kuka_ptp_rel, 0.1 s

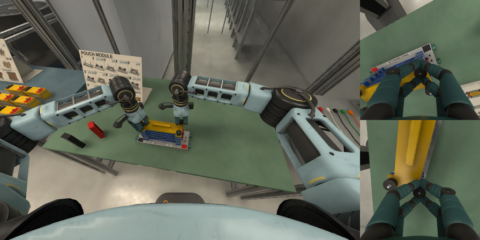R joints 81 15 -90 87 -99 88 -113, 463 -2 141, 0 -1 -100, 100 9 0, 0, tips 19 -6 131, 19 6 131, -19 6 131, -19 -6 131. L joints 68 52 -76 113 -103 92 116, 432 188 141, 0 0 -100, 55 84 -1, 0, tips 19 2 130, 19 -5 131, -19 -2 130, -19 6 132. Torso joints 783. Base. Head 0 54. Camera 128 2 623, 58 0 -82, 0 -100 0

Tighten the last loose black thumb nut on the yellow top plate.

R: PTP_REL {A1 -0.87, A2 0.10, A3 1.22, A4 0.03, A5 -0.65, A6 0.77, A7 12.34}
R: SET_thumb({thumb_x 0.3, thumb_y 1.1, thumb_z -0.4})
R: SET_index({index_x 0.0, index_y -1.6, index_z -1.0})
R: SET_middle({middle_x 0.0, middle_y -1.5, middle_z -1.0})
R: SET_ring({ring_x 0.0, ring_y 1.6, ring_z -1.0})
L: PTP_REL {A1 0.62, A2 -0.03, A3 -0.48, A4 -0.12, A5 0.40, A6 -0.08, A7 -12.50}
SET_torso({t1 -0.9})
